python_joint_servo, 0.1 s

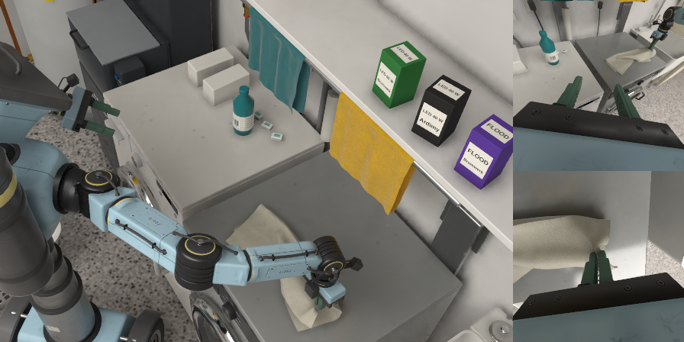R joints 74 123 -95 64 103 -76 -16, -21 -805 88, -5 -5 -100, -70 -71 7, 4. L joints 73 6 -60 129 -125 70 31, 270 -170 298, 17 -88 -45, -99 -15 -7, 58. Torso joints 265. Camera -727 -746 1422, 63 11 -77, 21 -98 3
right.servo_j([1.287, 2.146, -1.659, 1.113, 1.793, -1.332, -0.273])
right.gripper.move(0.004)
left.servo_j([1.266, 0.101, -1.052, 2.249, -2.173, 1.225, 0.539])
left.gripper.move(0.058)
torso.move(0.265)

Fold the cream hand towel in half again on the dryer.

right.servo_j([1.332, 2.110, -1.773, 1.035, 1.761, -1.238, -0.309])
right.gripper.move(0.000)
